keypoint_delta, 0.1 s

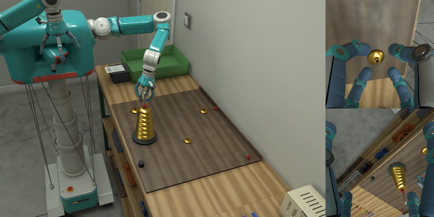R -402 546 1122, 0 100 0, 94 0 33, 126, tips 0 -73 123, 72 0 123, 0 72 123, -72 0 123. L -68 840 1225, -19 98 -8, -40 -15 -91, 35, tips 0 24 123, 25 0 123, 0 -24 123, -25 0 123. Base. Camera 998, 2 60 80, 100 -3 0

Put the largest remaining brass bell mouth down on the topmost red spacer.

R500500500500500500500500500t500500500m500500500 L466526530525508513522499505t500500500i500500500m500501500r500500500 B500500500
